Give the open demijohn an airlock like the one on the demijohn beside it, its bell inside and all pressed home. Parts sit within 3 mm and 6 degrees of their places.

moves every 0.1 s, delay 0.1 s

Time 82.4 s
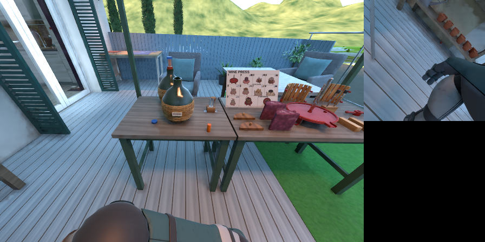C535 R400685251500600500400500491078t515500624i521593625m504593626e477559262 E485534

R500521500e500522500
R500522500e500522500
R500522500e500522500
R500522500e500522500
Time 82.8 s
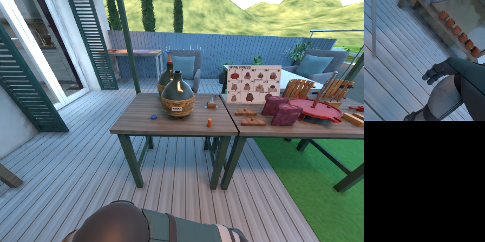C535 R400685251500600500400500491078t515500624i521593625m504593626e477559262 E485534

R500521500e501521500
R500522500e500522500
R501522500e500522500
R500521500e500521500
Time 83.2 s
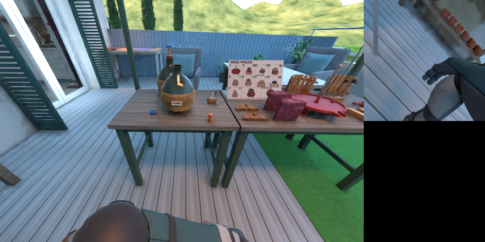C535 R400685251500600500400500491078t515500624i521593625m504593626e477559262 E485534

R500521500e500521500
R500521500e500521500
R501521500e500521500
R500520500e500521500
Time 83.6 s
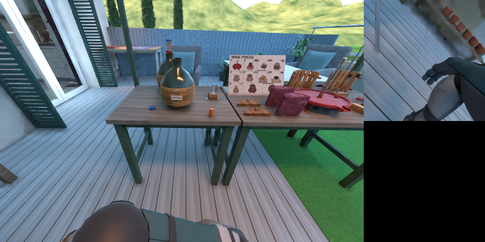C535 R400685250500600500400500491078t515500624i521593625m504593626e477560262 E485534

R500521500e500521500
R500521500e500521500
R500520500e501520500
R500517500e503519500
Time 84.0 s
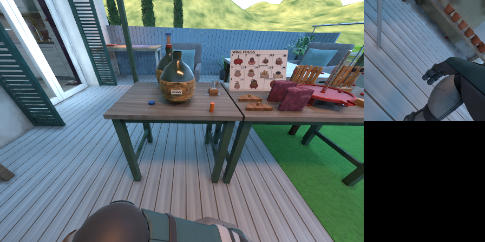C535 R400685250500600500400500491078t515500624i521593625m504593626e477559262 E485534

R500513500e504516500
R500509500e503511500
R500506500
hold
